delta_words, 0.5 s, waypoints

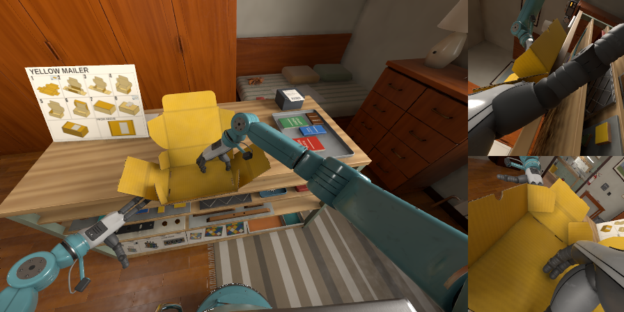R -71 497 381, -1 100 0, -100 -1 -6, 74, tips 16 0 124, 21 90 125, 4 89 125. L -344 552 218, 7 80 59, -66 49 -58, 96, tips 122 0 32, 27 -143 97, 4 -157 97. Base. Head -4 48. Camera 1333, 0 74 67, 100 0 0

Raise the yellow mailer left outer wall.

R right 2 down 12 near 1 tipnear 1 close 4t500504500i500500500m500500501 L right 6 up 43 away 23 tipnear 10 cw 5 tipleft 8t500500500i500501501m504494491 B500500500
